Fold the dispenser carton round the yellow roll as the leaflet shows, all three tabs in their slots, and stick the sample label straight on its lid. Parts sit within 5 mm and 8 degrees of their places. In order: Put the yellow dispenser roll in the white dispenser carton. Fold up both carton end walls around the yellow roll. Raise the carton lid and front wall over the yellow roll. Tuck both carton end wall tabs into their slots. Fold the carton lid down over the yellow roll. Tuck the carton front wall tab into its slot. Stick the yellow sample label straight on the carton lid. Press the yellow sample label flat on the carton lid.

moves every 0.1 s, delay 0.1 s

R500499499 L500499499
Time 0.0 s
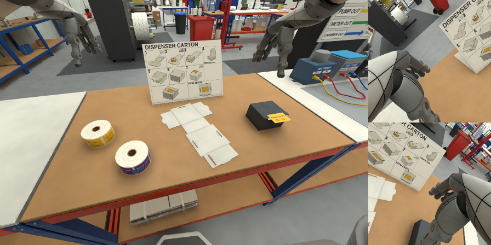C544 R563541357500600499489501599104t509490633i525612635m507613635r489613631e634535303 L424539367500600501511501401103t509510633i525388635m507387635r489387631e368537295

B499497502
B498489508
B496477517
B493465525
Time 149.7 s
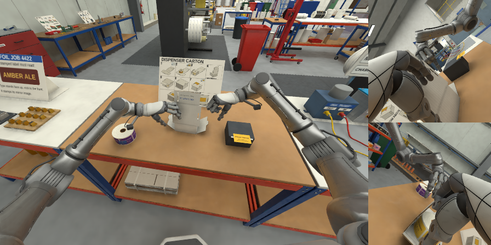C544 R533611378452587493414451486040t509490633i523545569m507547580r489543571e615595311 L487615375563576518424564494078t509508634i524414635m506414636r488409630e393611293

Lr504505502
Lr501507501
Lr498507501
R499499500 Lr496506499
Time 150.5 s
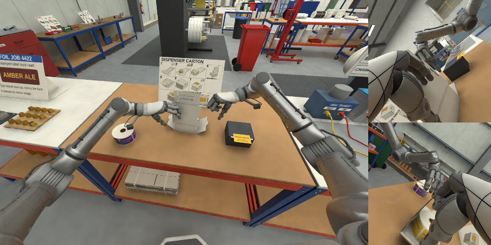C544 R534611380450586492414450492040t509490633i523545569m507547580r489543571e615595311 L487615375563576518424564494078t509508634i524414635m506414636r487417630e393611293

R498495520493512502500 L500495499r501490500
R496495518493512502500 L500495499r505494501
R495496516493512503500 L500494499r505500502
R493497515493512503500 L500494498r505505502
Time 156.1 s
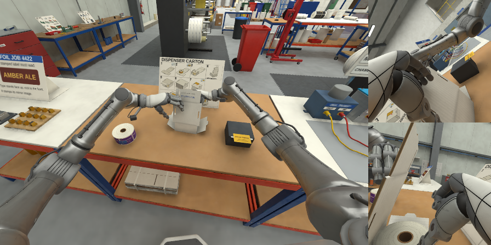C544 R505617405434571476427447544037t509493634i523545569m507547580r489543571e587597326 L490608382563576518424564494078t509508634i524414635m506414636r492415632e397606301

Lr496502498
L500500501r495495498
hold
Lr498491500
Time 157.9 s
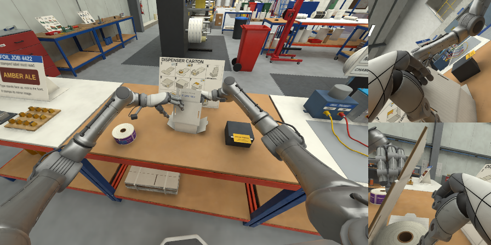C544 R505617405434571476427447544037t509493634i523545569m507547580r489543571e587597326 L490609384563576518424564495077t509508634i524414635m507414636r493413632e399606302

L501503506500499500500
R498505498 L501504506
L501503505
L501502504
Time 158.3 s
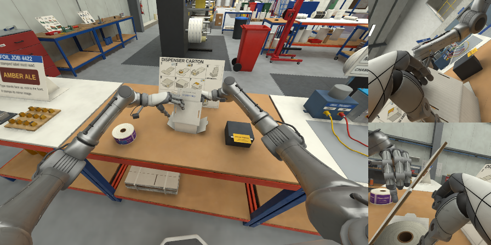C544 R505617405434571476427447544037t509493634i523545569m507547580r489543571e587597326 L491610387563576518424564494078t509508634i524414635m507414636r493412632e401606304

hold
hold
hold
R498503498 L499501500
R498502498 L499502500
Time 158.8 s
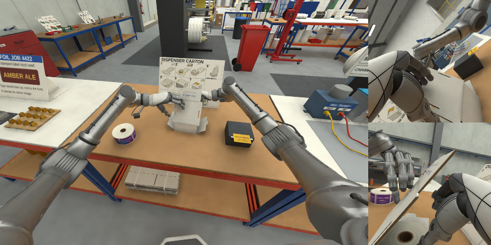C544 R505617404434571476427447544037t509493634i523545569m507547580r489543571e587597326 L491611388563576518424564494078t509508634i524414635m507414636r493413632e402605304

R498501498 L499502499
R498500498 L500501498
R498499498
R499498498
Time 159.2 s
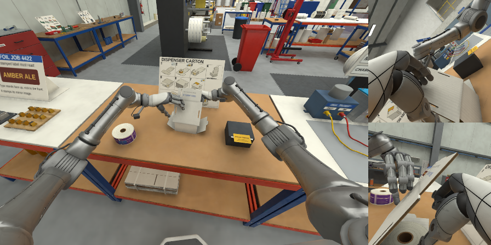C544 R504617404434571476427447544038t509492634i523545569m507547580r489543571e587597326 L491611388563576518424565494078t509508634i524414635m507414636r493412632e402606303

R500497498
R500496498
R500496498
hold
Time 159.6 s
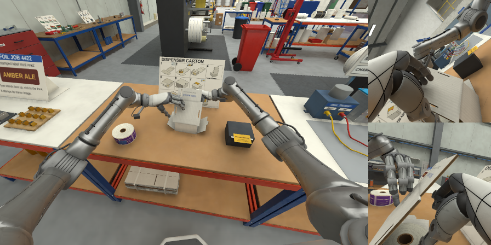C544 R504616404433570477428446544039t509491633i523545569m507547580r489543571e588598325 L491612387563576518424564494078t509508634i524414635m507414636r493412632e402606303

hold
R500499499
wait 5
R505498498500501500500
R510497498
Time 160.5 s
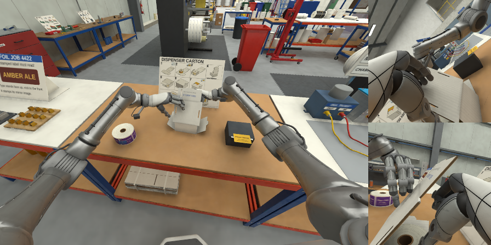C544 R504616404433570477428446544039t509491633i523545569m507547580r489543571e588598325 L491612387563576518424565494078t509508634i524414635m507414636r493412632e402606303

R516496496
R520496495501500500500
R522496493503500500500
R522496491504500499500e517499492
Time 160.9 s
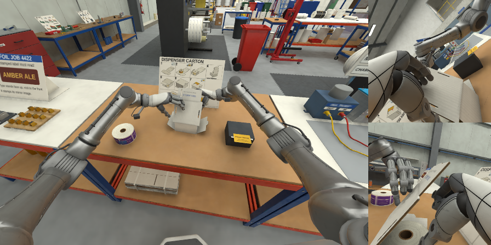C544 R511615403433570478429446544039t509491633i523545569m507547580r489543571e593598323 L491612387563576518424565494078t509508634i524414635m507414636r493413632e402606303

R522497491505500499500
R521497492506500499500
R517499492507500498500 L499500499
R514499492509500498500
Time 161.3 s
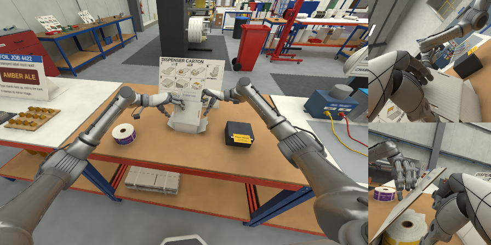C544 R520614400434573484428443540039t509491633i523545569m507547580r489543571e601599319 L491612387563576518424565494078t509508634i524414635m507414636r492413632e402606303

R512500491510499498500
R510500490512499497500
R508501489513500497500
R507502488513500497500
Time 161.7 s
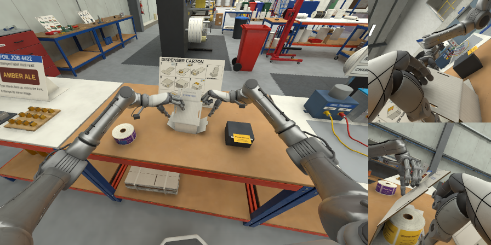C544 R526615397436577495426441531039t509491633i523545569m507547580r489543571e607601314 L491612387563576518424565494078t509508634i524414635m507414636r493412632e402606303

R505503488512500497500
R503503489511500498500
R501503491508500498500e506503492
R500503493506500498500
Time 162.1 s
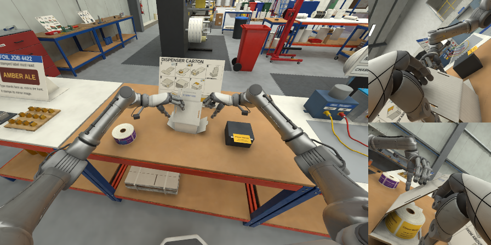C544 R528616394439579509423439520039t509491633i523545569m507547580r489543571e612604307 L491612388563576518424564494078t509508634i524414635m507414636r493412632e402606303

R499501496
hold
hold
hold
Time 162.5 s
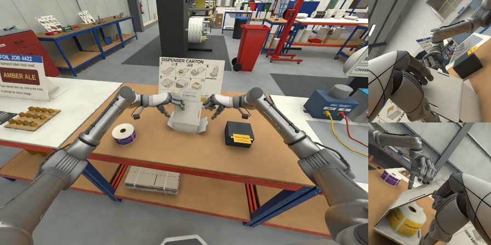C544 R529617392441579514422439517039t509491633i523545569m507547580r489543571e614605305 L491612388563576518424564494078t509508634i524414635m507414636r493412632e402606303

L500500501499501500500
L500502503499502501500
L499503506499503501500
L498504508498503502500
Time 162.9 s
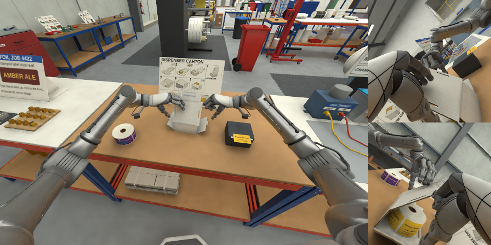C544 R528617392441579514422439517039t509491633i523545569m507547580r489543571e614605305 L491613389563576516423564495078t509508634i524414635m507414636r493412632e403605304

L497504508497504504500
L496503507497505506500
L495503506497505506500
L494504506497505506500
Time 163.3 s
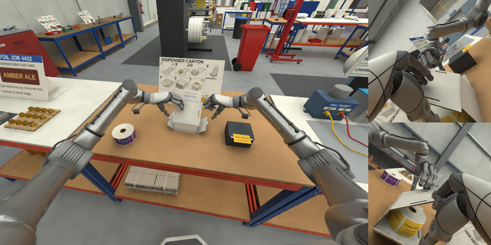C544 R528617392441579514422439517039t509491633i523545569m507547580r489543571e614605305 L490615392559580509420559498078t509508634i524414635m507414636r493412632e407600309

L495504505497505505500
L496504504498504504500
L497504503498503503500
R499499498 L498503502498503502500
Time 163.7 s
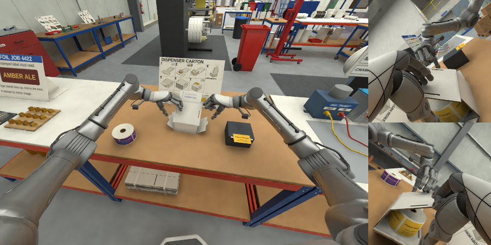C544 R528617392441579513422439517039t509491633i523545569m507547580r489543571e614605305 L487617394554584502416554502078t509508634i524414635m507414636r493412633e411594314

L498501501
L499500500500500501500
L499499499
hold
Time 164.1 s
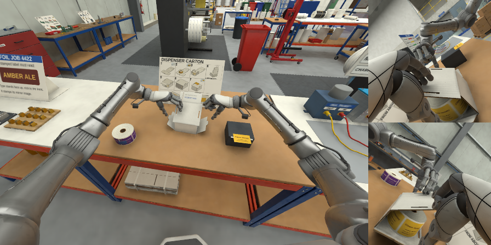C544 R528617392441579513422439517039t509491633i523545569m507547580r489543571e614605305 L487618395553585500415553503078t509508634i524414635m507414636r493412632e413592316

hold
hold
L499499498
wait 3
R500500499501499500500 L498501499
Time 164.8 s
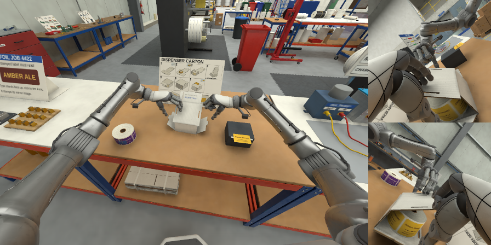C544 R528617392441579513422439517039t509491633i523545569m507547580r489543571e614605305 L487618395553585500415553503078t509508634i524414635m507414636r493412633e413592316

R500502498 L496502500500501499500
R499503497 L495504500499501497500
R499504497500500501500 L495505500499501496500
R499505497 L495507500499501497500
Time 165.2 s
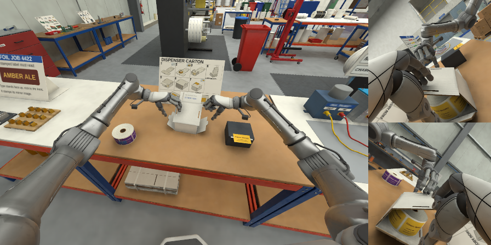C544 R528618392440579514422439516039t509491633i523545569m507547580r489543571e614605305 L486619395555583499417555503078t509508634i524414635m507414636r493412633e413593316

R499505497501499501500 L495506500499501497500
R498505497 L496506500499501496500
R498505497 L497507499499502495500m500501500
R499505497500500501500 L499508499499502494500
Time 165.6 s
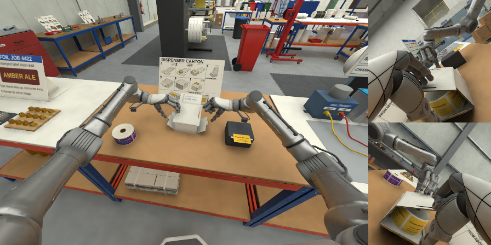C544 R528621391439578514423438515039t509491633i523545569m507547580r489543571e613607304 L484622395560580496420560504078t509508634i524414635m507414636r493412633e415593317

R499505497 L500507498499502494500
R499505497 L499507498499502493500
R498505497 L499507498500502493500
R498505497 L500506498499501494500
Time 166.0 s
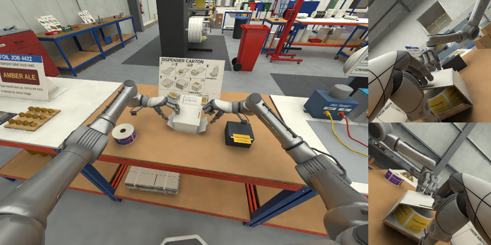C544 R528623390438578514424437515039t509491633i523545569m507547580r489543571e612609303 L484625395568573494427568506078t509508634i524414635m507414636r493412633e420592318

R498504498500500501500 L501505497499501495500
R498503498 L501504496499501495500m499502499r501502500
R498502498 L502502496500501497500r501503501
Lm499503499r501504501
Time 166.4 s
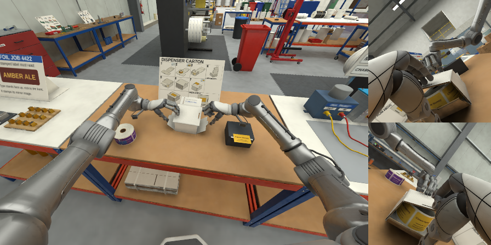C544 R527626389438577514425436515039t509491633i523545569m507547580r489543571e612611302 L485627395574567492434575506077t509508634i524414635m507414635r493413633e427589321

L500498495500500500500r501503501
Lm499500500
Lm500499501
hold
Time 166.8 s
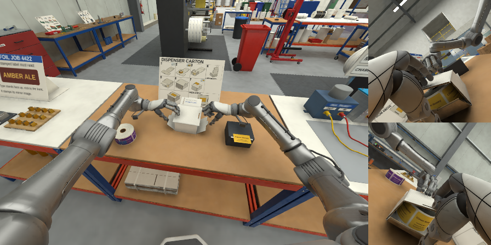C544 R527626389438577514424436515039t509491633i523545569m507547580r489543571e612611302 L486627395574566492434575507077t509508634i524414635m506415635r493415634e428588322

R498499498 L500499495m500499500
R497499497 L499499494
R495499497 L498499493
R495499497 L498498493
R495500497 L499498493
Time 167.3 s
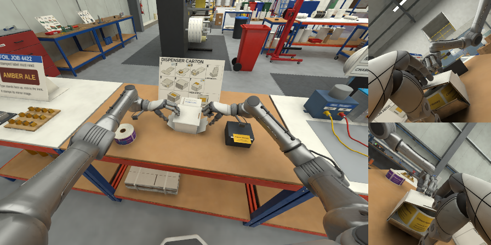C544 R526626389438577514424436515039t509491633i523545569m507547580r489543571e611611302 L485627394574566492434575507077t509508634i524414635m507415635r493415634e425591320

R496500497 L499499493
R496499497 L499499493
R496499497 L498499494
R495499497 L498498494
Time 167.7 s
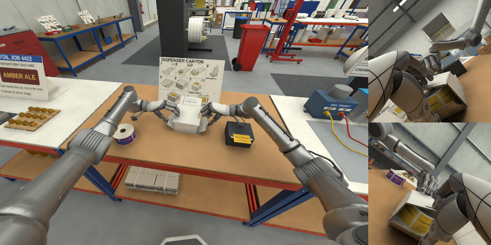C544 R525626388438577514424436515039t509491633i523545569m507547580r489543571e611611301 L485627393574566492434575506077t509508634i524414635m507415635r493415634e422595318

R495499497 L499499494
R495500497 L499500495
R495500498
L500499497
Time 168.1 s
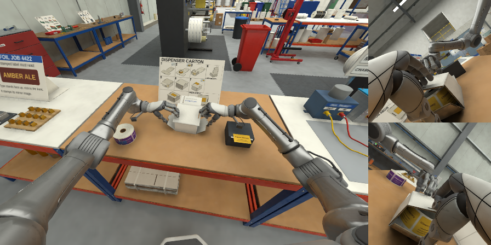C544 R523626387438577514424436515039t509491633i523545569m507547580r489543571e611612301 L485627391574566492434575507077t509508634i524414635m507414635r493415634e420597316

hold
hold
hold
Lt501492500
hold
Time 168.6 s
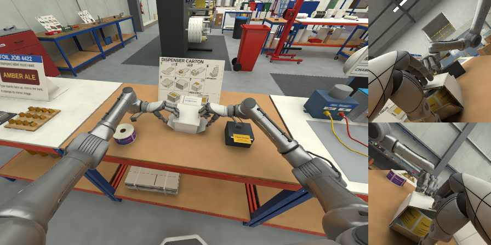C544 R522626387438577514424436515039t509491633i523545569m507547580r489543571e611612301 L485627391574566492434575506077t509508634i524414635m507414635r493415634e420597316

Lt501491500
Lt501493500
hold
hold
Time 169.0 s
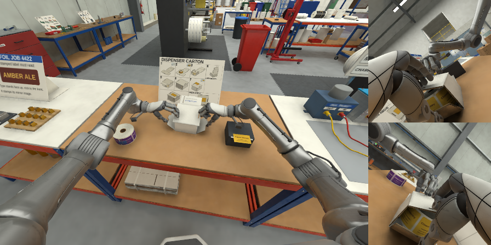C544 R522626387438577514424436515039t509491633i523545569m507547580r489543571e611612301 L485627391574566492434575506066t511497634i524414635m507414635r493415634e420597316

hold
hold
hold
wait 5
R497499491
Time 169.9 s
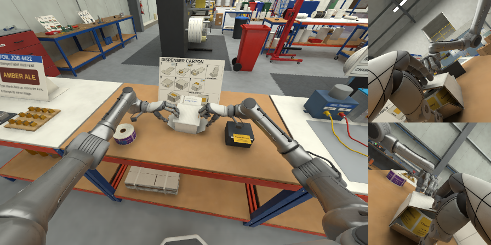C544 R522626387438577514424436515039t509491633i523545569m507547580r489543571e611612301 L485627391574566492434575506064t511495634i524414635m507414635r493415634e420597316

R495498484
R494497480e508502492 L500498497
R493497481 L500497497
R493496488500500501500 L500497497e502493504
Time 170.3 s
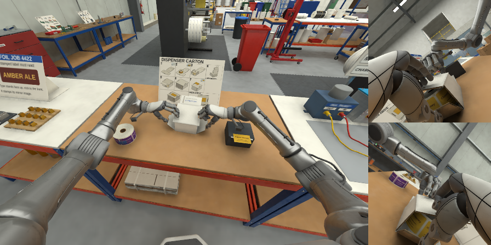C544 R521626382438577514424436515039t509491633i523545569m507547580r489543571e613613298 L485627391574566492434575507064t511495634i524414635m507414635r493415634e420598316

R493495494500500502500 L500496498500500499500
R494495497501500502500 L500496498
R494496498501500502500 L501496497500500499500
R495496499500500502500 L501495497500500499500
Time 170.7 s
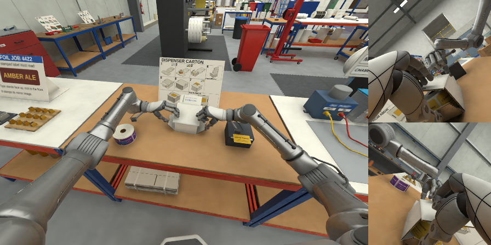C544 R518625379436576514426435515040t509490633i523545569m507547580r489543571e614614297 L485627391575566492435575507064t511495634i524414635m507414635r493416634e420597316

R496496499500500503500 L502495496499500498500t500499500
R497496499501500503500 L503494496t500498500
R497497499501500502500 L503494497500500499500
R496497500501500502500 L503495497500500499500
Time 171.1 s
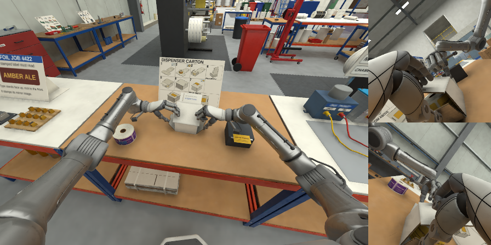C544 R517624379434573515428432514040t509490633i523545569m507547580r489543571e613615296 L486625390576564491436577506064t511495634i524414635m507414635r493416634e419598315

R496497500500500502500 L503496497
R495497500500500502500 L503496497500500498500t500499500
R495497500501500503500 L504496496
R496497499 L504496496t500501500
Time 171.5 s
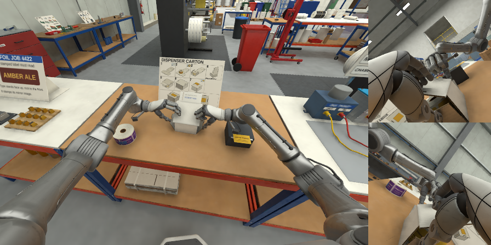C544 R515623379432571515430430514040t509490633i523545569m507547580r489543571e611616297 L488623390577563491438578506064t511495634i524414635m507414635r493416634e419599315

R496498499 L504497496500500499500
R496498499500500501500 L504497497
R496498499 L504497497500500499500
R497499499500500501500 L502498497500500499500t500498501
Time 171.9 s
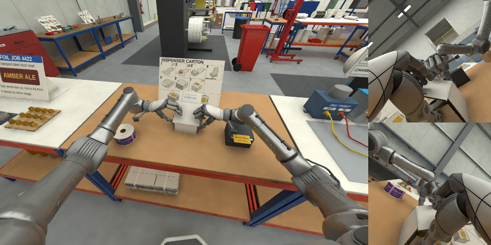C544 R514622380430570515432428514041t509490633i523545569m507547580r489543571e610617297 L490622389578562491439579506066t511496634i524414635m507414635r493416634e419600314

R498499499 Lt500497501
Rt500501500 Lt501495501
hold
Lt500497500
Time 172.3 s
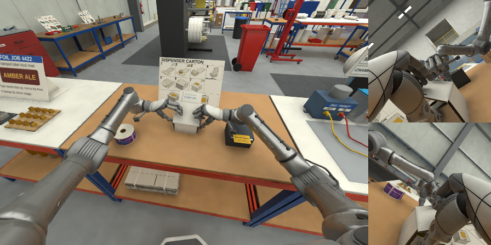C544 R513622380429569515432428514041t509489633i523545569m507547580r489543571e609617297 L490622389579561491439579506065t511495635i524414635m507414635r493416634e419601314

Lt500499500
Rt500500501 L500498497t500501499
Lt500502499
Lt500503499
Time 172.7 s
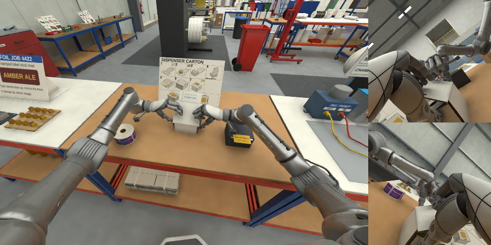C544 R513622380429569515432428514042t509488632i523545569m507547580r489543571e609617297 L490622388579561491439579506065t511496634i524414635m507414635r493416634e419601314

L500499498t500501499
Lt500499499
Lt501495500
R499499499501500500500t500500501 L500499498501500499500t501492501
R499499498502500500500 L500499497503500499500t501491502
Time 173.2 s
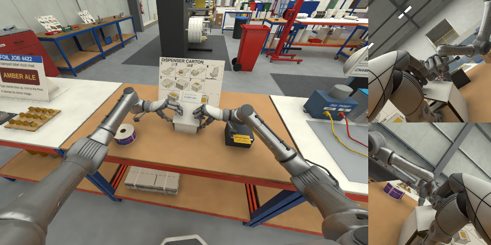C544 R513622380429569515432428514042t509488632i523545569m507547580r489543571e609617297 L490622388579561491439579506066t511497633i524414635m507414635r493416634e419601313

R499499498503500500500 L500498496505500499500t501491502
R499499497503500499500 L499498495506500499500
R499499497503500499500 L499499495506500499500t500498501
R499499497503500499500t500501500 L499499496506500498500t499503500
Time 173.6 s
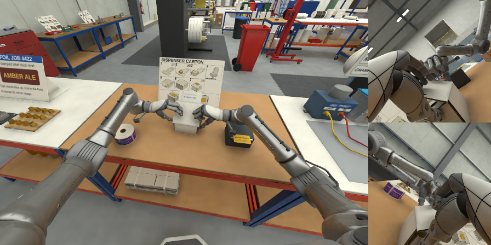C544 R513622379430569518432428511043t508487632i523545569m507547580r489543571e609618296 L490622388580560495440579511059t512490635i524414635m507414635r493416634e418603312

R499499497503500499500 L499499496506500498500t499508498
R499499498503500500500 L499499496505500499500
R499499498503500500500 L499499497504500499500t500503498
Rt500500501 Lt500498499
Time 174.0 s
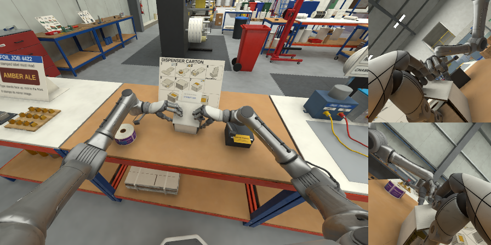C544 R513622379430569521431428508043t508487632i523545569m507547580r489543571e610618295 L490622387581559500442579518065t511496634i524414635m507414635r493416634e417605310

Lt501496499
Lt500497500
Lt500500501
Lt500500501
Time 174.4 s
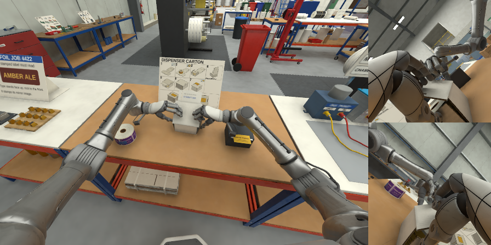C544 R513622379431569522431428507044t508486632i523545569m507547580r489543571e610619295 L490622387581559501442579519064t511495633i524414635m507414635r493416634e417606310

Lt500502501
R499499499t500501500 Lt500502501
R498499499 Lt500501501
R497499500 Lt500498501
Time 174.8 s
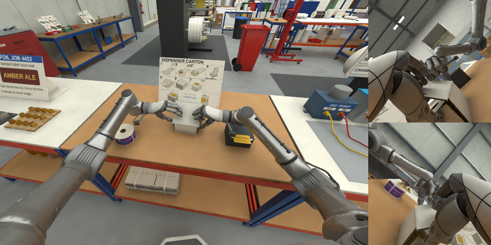C544 R513622379430569522431428507044t508486631i523545569m507547580r489543571e610619295 L490622387581559501442579519067t511498634i524414635m507414635r493416634e417605310

R497498500t500501501 Lt501494500
R497498500t500501501 L501500498t501492499
R497498500 Lt502490498
R497498500 L502499498
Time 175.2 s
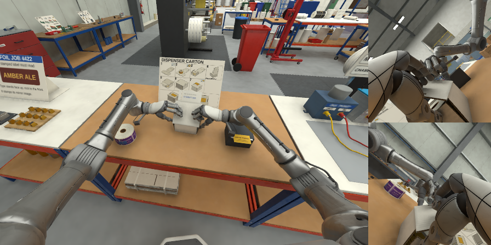C544 R512622379430569522431428507045t508485631i523545569m507547580r489543571e609619296 L490622387581559501442579519063t511493634i524414635m507414635r493416634e417606310

R497499500t500501500 L502499498t501496499
R497499500 L503499498t500502500
R497499499 L503499498t499504501
R497499499 L502499498t499502502
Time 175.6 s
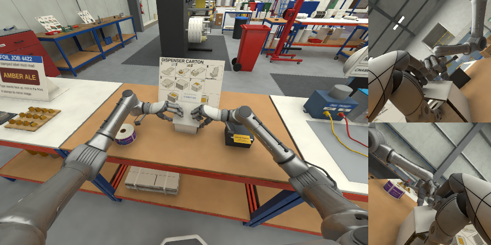C544 R511622380431569522431428507045t508485631i523545569m507547580r489543571e608619296 L491622387581559501442579519060t512490633i524414635m507414635r493416634e418606310

Rt500501501 L502499498t500501502
R498499499 L502499498t500500502
R498499499t500501501 L502499498t500502501
R498499499 L502500498t499503500
